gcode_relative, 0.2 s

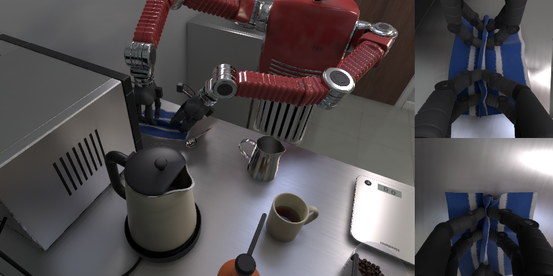R 622 -364 15, 0 1 -100, -97 -26 0, 0, tips 19 -4 146, 18 11 146, -18 9 146, -18 -7 146. L 594 -269 18, 15 -59 -79, -97 -25 0, 0, tips 18 2 146, 18 -7 147, -18 -8 138, -18 7 138. Camera 1174 105 609, -66 -30 -69, -45 89 4

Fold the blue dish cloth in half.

T1 M100 (thumb) 0.1 9.0 -10.3
T1 M100 (index) 0.0 -10.9 -14.3
T1 M100 (middle) 0.0 -10.2 -15.2
T1 M100 (ring) 0.0 10.3 -15.3
T2 G91 G1 X0.0 Y0.0 Z0.0 A0.0 B0.0 C0.0 S0.5
T2 M100 (index) 0.0 1.0 -1.1
T2 M100 (middle) 0.0 -1.6 3.2
T2 M100 (ring) 0.0 1.3 3.2
